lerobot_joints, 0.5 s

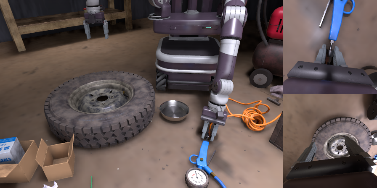R joints 66 17 24 105 0 35 -66, 206 -515 348, 0 0 -100, 0 100 0, 94. L joints -11 92 5 56 34 9 143, 577 68 22, 29 -15 -95, -26 -96 7, 27. Torso joints 102. Camera 1204 -101 614, -84 -15 -53, -16 99 -4
{"right_j1.pos": 65.9, "right_j2.pos": 16.8, "right_j3.pos": 23.7, "right_j4.pos": 104.9, "right_j5.pos": 0.0, "right_j6.pos": 34.6, "right_j7.pos": -65.9, "right_grip.pos": 100, "left_j1.pos": -11.0, "left_j2.pos": 92.4, "left_j3.pos": 5.3, "left_j4.pos": 56.4, "left_j5.pos": 34.1, "left_j6.pos": 9.2, "left_j7.pos": 143.4, "left_grip.pos": 28, "t1.pos": 102.1}

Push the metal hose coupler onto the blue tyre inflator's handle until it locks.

{"right_j1.pos": 65.9, "right_j2.pos": 16.8, "right_j3.pos": 23.7, "right_j4.pos": 104.9, "right_j5.pos": 0.0, "right_j6.pos": 34.6, "right_j7.pos": -65.9, "right_grip.pos": 100, "left_j1.pos": -11.0, "left_j2.pos": 93.4, "left_j3.pos": 3.8, "left_j4.pos": 56.4, "left_j5.pos": 31.9, "left_j6.pos": 9.7, "left_j7.pos": 145.8, "left_grip.pos": 18, "t1.pos": 102.1}
